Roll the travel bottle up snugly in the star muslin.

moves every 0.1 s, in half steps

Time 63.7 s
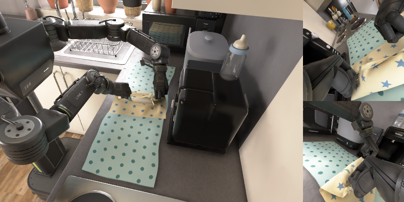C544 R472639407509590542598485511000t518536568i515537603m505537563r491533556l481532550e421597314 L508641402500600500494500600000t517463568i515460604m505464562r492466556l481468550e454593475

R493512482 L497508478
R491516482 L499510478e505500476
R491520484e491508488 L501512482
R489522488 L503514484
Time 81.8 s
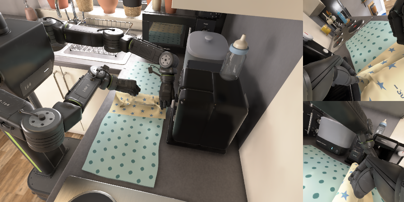C544 R484637409538587531593465485000t518536568i515537603m505537563r491533556l481532550e427601325 L514642389500600500508500600000t512467606i514457605m505462552r491464547l482465543e456595451

hold
hold
hold
hold
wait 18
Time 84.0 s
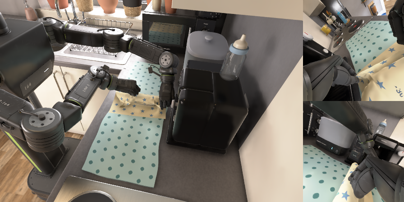C544 R484637409538587531593465485000t518536568i515537603m505537563r491533556l481532550e427601325 L514642389500600500508500600000t512467606i514457605m505462552r491464547l482465543e456595451

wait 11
R498494494
R499488488
R499486480
R501488474
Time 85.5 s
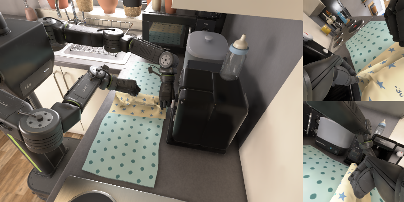C544 R484636407538587531593465486000t518536568i515537603m505537563r491533556l481532550e427601324 L514642389500600500508500600000t512467606i514457605m505462552r491464547l482465543e456595451

R499496472
R499502474
R497508480e493498484
R498512490
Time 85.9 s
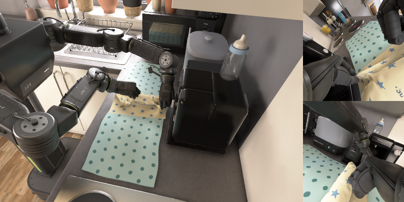C544 R484637404538587531593465486000t518536568i515537603m505537563r491533556l481532550e425601321 L514642389500600500508500600000t512467606i514457605m505462552r491464547l482465543e456595451

R500508498 L496498504
R500504506 L498496508
R501500516 L499498512
R503498522 L499500514
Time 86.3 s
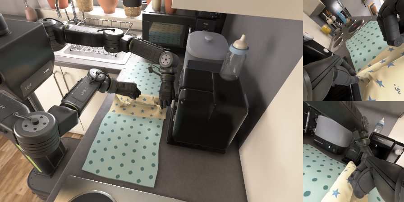C544 R485637405538587531593465485000t518536568i515537603m505537563r491533556l481532550e425600321 L515642390500600500508500600000t512467606i514457605m505462552r491464547l482465543e456596451

R503498528 L497502516
R505498532 L497504516
R506500534 L499506516
R505500532 L499508516
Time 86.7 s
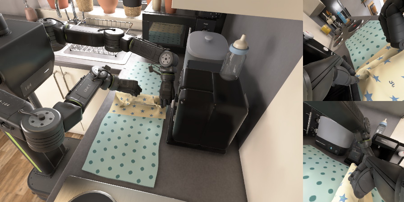C544 R486638409538587531593465486000t518536568i515537603m505537563r491533556l481532550e427601325 L515643392500600500508500600000t512467606i514457605m505462552r491464547l482465543e456596453

R505500528 L499508514
R505500522 L499506512
L496504508
Le500494496
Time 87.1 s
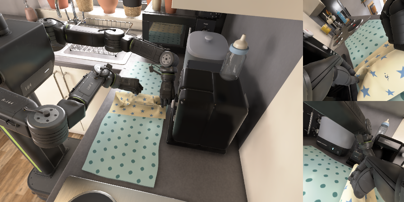C544 R487638412538587531593465485000t518536568i515537603m505537563r491533556l481532550e429602329 L515644394500600500508500600000t512467606i514457605m505462552r491464547l482465543e456597454

hold
hold
hold
hold
hold
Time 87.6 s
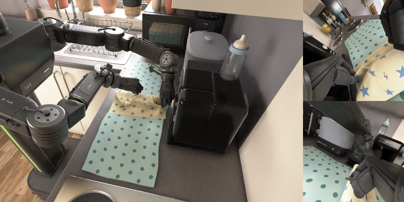C544 R487638413538587531593465485000t518536568i515537603m505537563r491533556l481532550e429602329 L515644394500600500508500600000t512467606i514457605m505462552r491464547l482465543e456596455

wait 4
R494494494
R493488488
R493486476
R494488466e491488472
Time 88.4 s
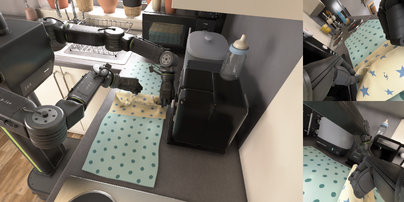C544 R487637411538587531593465485000t518536568i515537603m505537563r491533556l481532550e428601328 L515644394500600500508500600000t512467606i514457605m505462552r491464547l482465543e456596455

R496492458
R496498456
R496506462
R497512470
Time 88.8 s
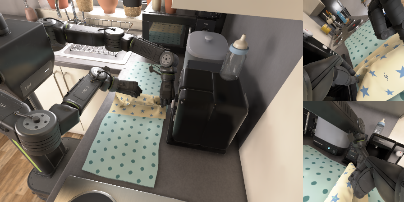C544 R486636404538587531593465485000t518536568i515537603m505537563r491533556l481532550e426600322 L515644394500600500508500600000t512467606i514457605m505462552r491464547l482465543e456596455

R497514482
R498514490 L496498502
R498508500
R498504508
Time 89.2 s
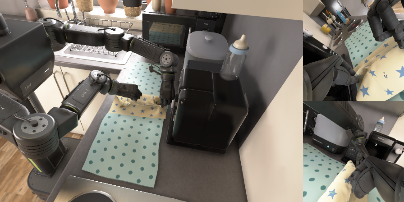C544 R486638403538587531593465485000t518536568i515537603m505537563r491533556l481532550e425601320 L515644394500600500508500600000t512467606i514457605m505462552r491464547l482465543e456596455

R501498518
R503496524
R503496528
R503498530i499502501e513496529 L496498500
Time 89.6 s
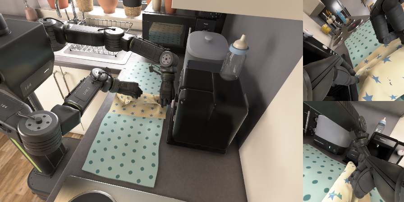C544 R487638406538587531593465486000t518536568i515537603m505537563r491533556l481532550e426602323 L515644394500600500508500600000t512467606i514457605m505462552r491464547l482465543e456596455

R503500528
R503500528i499504501
R503502524i499504501
R503502520i499504501
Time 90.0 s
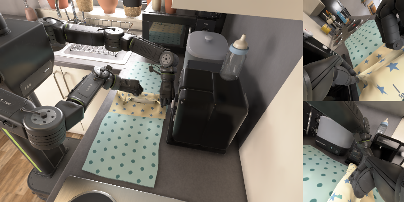C544 R488638410538587531593465486000t518537567i515538604m505537563r491533556l481532550e428601327 L515644394500600500508500600000t512467606i514457605m505462552r491464547l482465543e456596455

hold
Ri499505502
Ri499504501
Ri499505502
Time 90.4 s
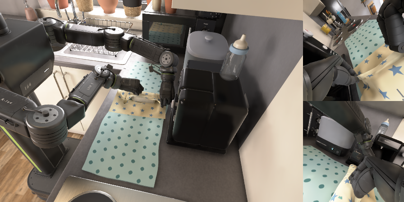C544 R488638412538587531593465486000t518537567i515539604m505537563r491533556l481532550e429601328 L515644394500600500508500600000t512467606i514457605m505462552r491464547l482465543e456596455

R498502500i499505501
hold
Ri499505501
Ri499502501
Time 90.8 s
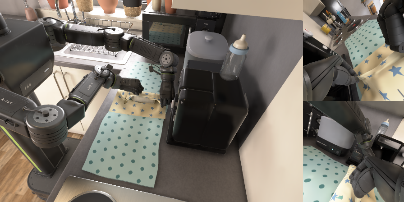C544 R488638412538587531593465486000t518537567i514543605m505537563r491533556l481532550e429601329 L515644394500600500508500600000t512467606i514457605m505462552r491464547l482465543e456596455

hold
hold
Ri500499500
Ri499500500
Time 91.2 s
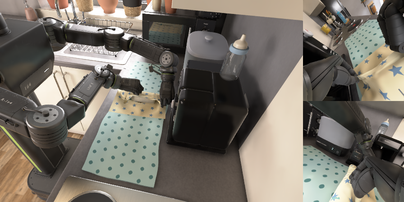C544 R488638412538587531592465486000t518537567i514543605m505536563r491533556l481532550e429601329 L515644394500600500508500600000t512467606i514457605m505462552r491464547l482465543e456596455

Ri500499500
hold
Ri500498499
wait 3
Ri500497499
hold
hold
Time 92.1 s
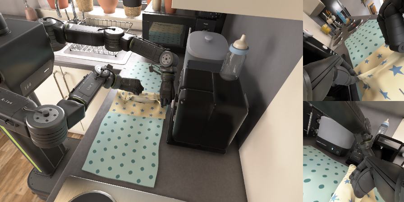C544 R488638412538587531592465485000t518537567i514542605m505536563r491533556l481532550e429601329 L515644394500600500508500600000t512467606i514457605m505462552r491464547l482465543e456596455

Ri500496499
hold
hold
Ri500496499
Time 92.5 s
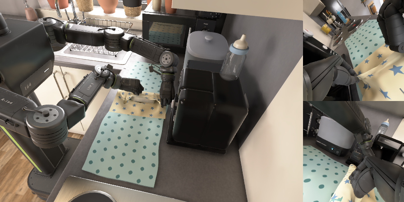C544 R488638412538587531592465485000t518537567i514541605m505536563r491533556l481532550e429601329 L515644394500600500508500600000t512467606i514457605m505462552r491464547l482465543e456596455

hold
hold
Ri500496499
hold
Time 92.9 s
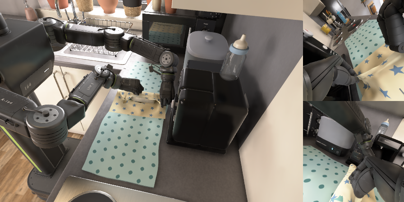C544 R488638412538587531592465485000t518537567i515539604m505536563r491533556l481532550e429601329 L515644394500600500508500600000t512467606i514457605m505462552r491464547l482465543e456596455

hold
hold
hold
hold
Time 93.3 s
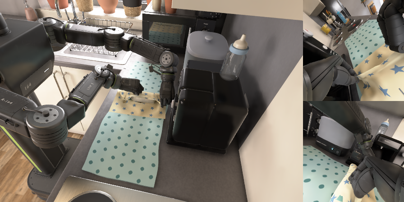C544 R488638412538587531592465485000t518537567i515538604m505536563r491533556l481532550e429601329 L515644394500600500508500600000t512467606i514457605m505462552r491464547l482465543e456596455

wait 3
Ri500499500
Ri499500500
hold
Ri500501500
hold
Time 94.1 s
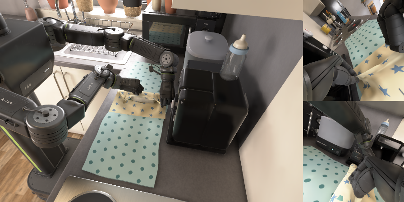C544 R488638412538587531593465485000t518537567i515538604m505537563r491533556l481532550e429601329 L515644394500600500508500600000t512467606i514457605m505462552r491464547l482465543e456596455

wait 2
Ri499502501
hold
Ri499503501
Ri499503501
Ri499503501
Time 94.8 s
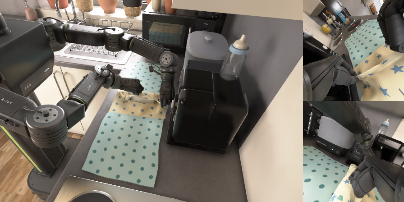C544 R488638412538587531593465486000t518537567i515539604m505537563r491533556l481532550e429601329 L515644394500600500508500600000t512467606i514457605m505462552r491464547l482465543e456596455

Ri499503501
hold
hold
hold
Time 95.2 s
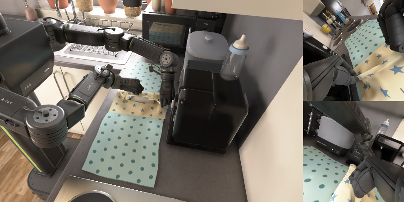C544 R488638412538587531593465486000t518537567i514541605m505537563r491533556l481532550e429601329 L515644394500600500508500600000t512467606i514457605m505462552r491464547l482465543e456596455

hold
hold
hold
hold
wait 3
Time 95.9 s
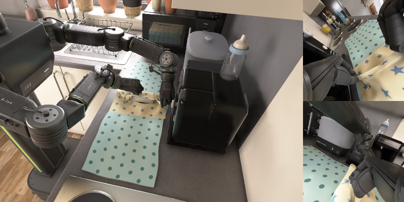C544 R488638412538587531592465486000t518537567i514541605m505537563r491533556l481532550e429601329 L515644394500600500508500600000t512467606i514457605m505462552r491464547l482465543e456596455

hold
Ri499500500
hold
hold
Ri499500500
Ri500499500
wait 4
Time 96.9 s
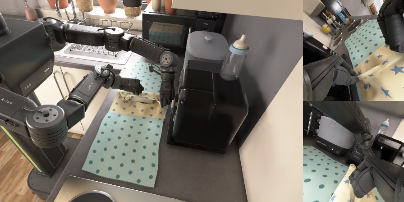C544 R488638412538587531592465485000t518537567i514540605m505537563r491533556l481532550e429601329 L515644394500600500508500600000t512467606i514457605m505462552r491464547l482465543e456596455

hold
hold
hold
hold
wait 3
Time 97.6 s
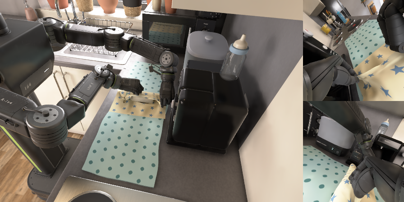C544 R488638412538587531592465486000t518537567i514540605m505536563r491533556l481532550e429601329 L515644394500600500508500600000t512467606i514457605m505462552r491464547l482465543e456596455

hold
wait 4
Ri500501500
hold
Ri499500500
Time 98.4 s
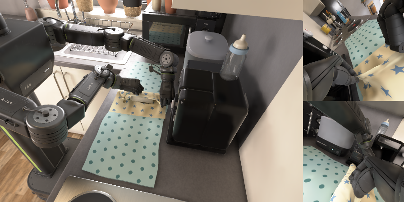C544 R488638412538587531592465485000t518537567i515540604m505537563r491533556l481532550e429601329 L515644394500600500508500600000t512467606i514457605m505462552r491464547l482465543e456596455

Ri499501500
Ri499500500
Ri500499500
Ri500501500
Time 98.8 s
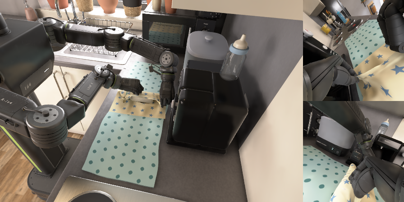C544 R488638412538587531593465486000t518537567i515539604m505536563r491533556l481532550e429601329 L515644394500600500508500600000t512467606i514457605m505462552r491464547l482465543e456596455

Ri499500500
Ri499502500
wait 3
Ri499502501
hold
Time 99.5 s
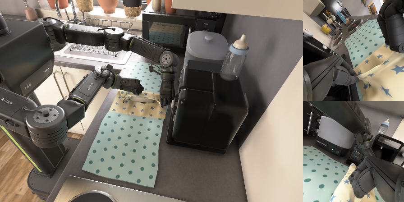C544 R488638412538587531593465485000t518537567i515539604m505537563r491533556l481532550e429601329 L515644394500600500508500600000t512467606i514457605m505462552r491464547l482465543e456596455

Ri499503501
Ri499503501
R500498498
R500496496
R500492494
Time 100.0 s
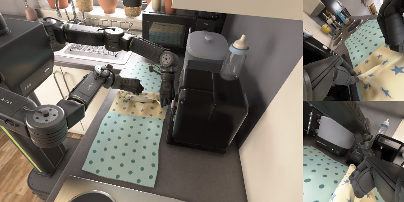C544 R488638412538587531593465486000t518537567i514541605m505537563r491533556l481532550e429601328 L515644394500600500508500600000t512467606i514457605m505462552r491464547l482465543e456596455

R497490488
R493488482
R491488474i500499500
R489490468i500498499
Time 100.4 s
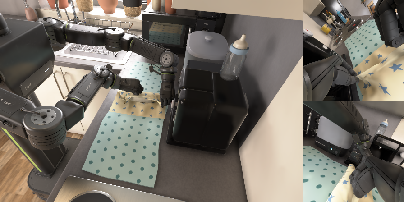C544 R487637409538587531593465485000t518537567i514542605m505537563r491533556l481532550e428601326 L515644394500600500508500600000t512467606i514457605m505462552r491464547l482465543e456596455

R490494464
R490498462e487494469
R490504464i500499500
R490508466i500498500
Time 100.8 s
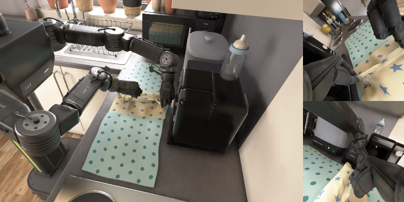C544 R486636404538587531592465485000t518537567i514540604m505536563r491533556l481532550e426600321 L515644394500600500508500600000t512467606i514457605m505462552r491464547l482465543e456596455

R491514470i500499500 L496500502
R493518474i500501500 L496504502
R493524480
R495526484 L494506502
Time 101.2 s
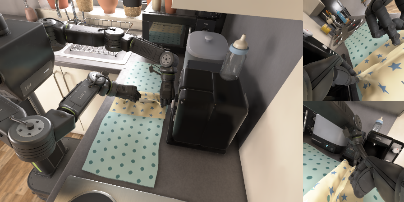C544 R485639400538587531593465485000t518537567i515538604m505536563r491533556l481532550e423601318 L515645394500600500508500600000t512467606i514457605m505462552r491464547l482465543e456596455

R496528492 L494504502
R496528496i500501500 L494506506
R498526502 L494504508
R498522506i500501500e502510510 L496506510
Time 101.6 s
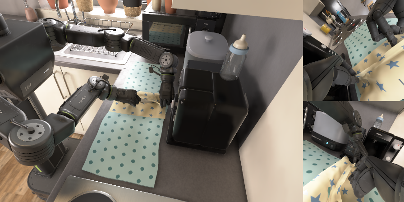C544 R485643399538587531593465485000t518537567i515538604m505536563r491533556l481532550e423604317 L515646395500600500508500600000t512467606i514457605m505462552r491464547l482465543e456597456

R498518508i499503501 L497504512
R498514510 L499504514
R498512510i500501501 L499502512
R498508508i500501500 L498502510
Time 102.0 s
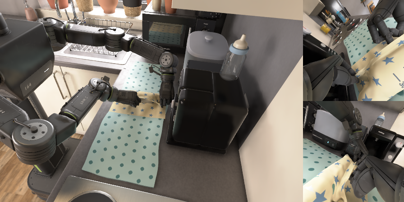C544 R485646400538587531593465486000t518537567i515539604m505537563r491533556l481532550e423605318 L515647397500600500508500600000t512467606i514457605m505462552r491464547l482465543e456597457

R500504506i500501500
hold
hold
hold
hold
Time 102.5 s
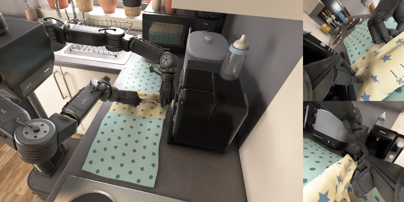C544 R485646401538587531593465485000t518537567i515540604m505537563r491533556l481532550e423606319 L516647397500600500508500600000t512467606i514457605m505462552r491464547l482465543e456597457

hold
hold
L494498502
hold
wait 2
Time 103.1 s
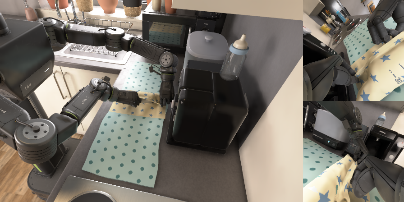C544 R485646401538587531593465485000t518537567i515540604m505537563r491533556l481532550e423606319 L515647398500600500508500600000t512467606i514457605m505462552r491464547l482465543e456597458

hold
hold
hold
hold
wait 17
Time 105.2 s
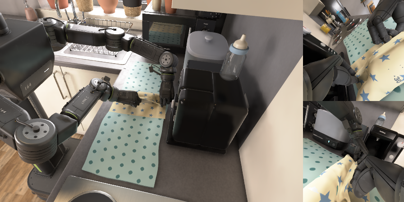C544 R485646401538587531593465485000t518537567i515540604m505537563r491533556l481532550e423606319 L515647398500600500508500600000t512467606i514457605m505462552r491464547l482465543e456597458

hold
hold
hold
hold
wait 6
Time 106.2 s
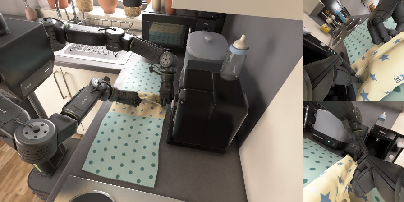C544 R485646401538587531593465485000t518537567i515540604m505537563r491533556l481532550e423606319 L515647398500600500508500600000t512467606i514457605m505462552r491464547l482465543e456597458

hold
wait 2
R494498490
R491498478
R486492467
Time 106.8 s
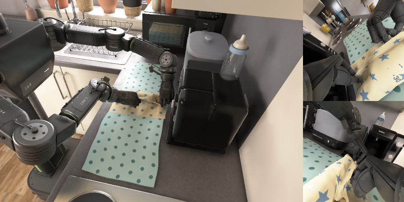C544 R485646399538587531593465485000t518537567i515540604m505537563r491533556l481532550e423606318 L515647398500600500508500600000t512467606i514457605m505462552r491464547l482465543e456597458

R482486463
R476478465500500506500
R473472473501500512500e489468472
R467468479501498520500
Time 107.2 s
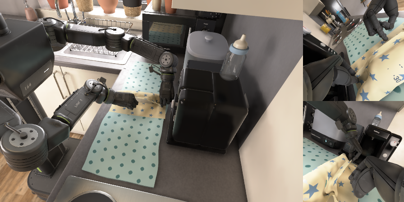C544 R482643394535588531594468485000t518537567i515540604m505537563r491533556l481532550e420604313 L515647398500600500508500600000t512467606i514457605m505462552r491464547l482465543e456597458

R463464488501498526500
R460466492501498530500
R458468498501496532500
R460478500501496532500 L496498500
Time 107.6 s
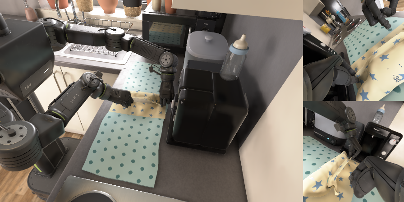C544 R475639393521592533597482486000t518537567i515540604m505537563r491533556l481532550e419597310 L515647398500600500508500600000t512467606i514457605m505462552r491464547l482465543e456597458

R462484504501496530500
R468490503501498524500
R472494503501498518500
hold
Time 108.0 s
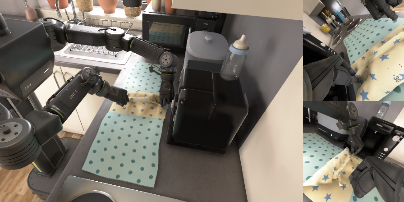C544 R470637394509594534599495487000t518537567i515540604m505537563r491533556l481532550e419594310 L515647398500600500508500600000t512467606i514457605m505462552r491464547l482465543e456597458

R488498503500500506500
hold
hold
R498498500
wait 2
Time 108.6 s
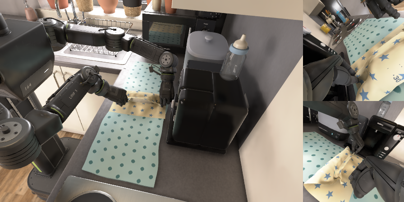C544 R470637394507594534599497487000t518537567i515540604m505537563r491533556l481532550e419594310 L515647397500600500508500600000t512467606i514457605m505462552r491464547l482465543e456597458

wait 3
Rt500500501
Rt499499513i498511503
Rt497486531i497530504
Rt496463534i499541500
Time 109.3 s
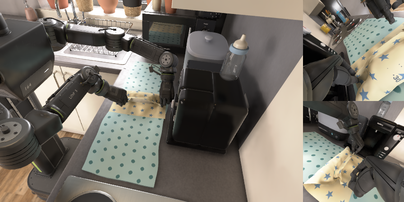C544 R470637394508594534599497487005t516531591i512561608m505537563r491533556l481532550e419594310 L515647398500600500508500600000t512467606i514457605m505462552r491464547l482465543e456597458

Rt496458522i500536496l501500500
Rt498468506
Rt499484498
Rt500493498
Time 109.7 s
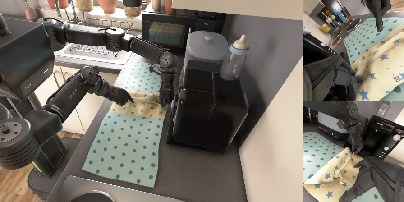C544 R470637394508594534599497487058t513492604i513588604m505537563r491533556l482532550e419594310 L515647398500600500508500600000t512467606i514457605m505462552r491464547l482465543e456597458

hold
hold
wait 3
R496502502t500511501i500494501
R496504504t500516501i500488501
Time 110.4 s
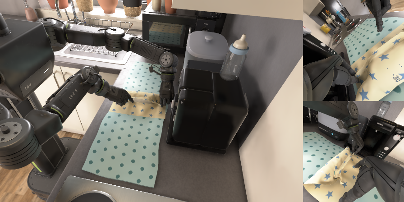C544 R470637394508594534599497487057t513492604i513586605m505537563r491533556l482532550e419594310 L515647398500600500508500600000t512467606i514457605m505462552r491464547l482465543e456597458

R496510504t500515501i500488501
R496512506t500513500i500492499
R496514506t500513500i500492499e504504506
R496514506t500512500i500490500
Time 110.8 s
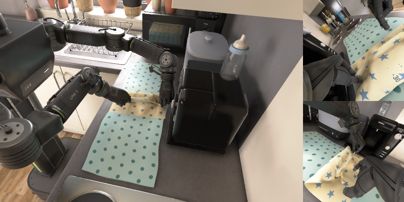C544 R469639395507594534599497487031t513511604i513572605m505537563r491533556l482532550e419595310 L515647397500600500508500600000t512467606i514457605m505462552r491464547l482465543e456597458

R496514506t500510500i500488500
R496514508t500508500i500488500
R496514508t500501499i500496499r500500499
R496512506t500510498i501489498m500500498r500500498l500501499
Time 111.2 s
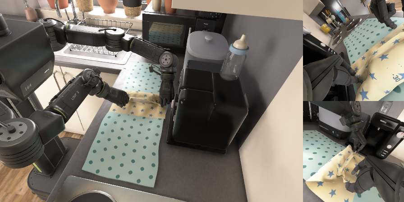C544 R469641396508594534599497487014t513521604i513559605m505536562r491533556l482532550e420596311 L515647397500600500508500600000t512467606i514457605m505462552r491464547l482465543e456598458

Rt500502500i500497500m500501500r500500499l500501500
Rt500504499i500494499m500500499
R498500502t499498501i499502501m500500501r500500501
Rt500504499i500495499r500501500l501500500
Rt500498501i500502501
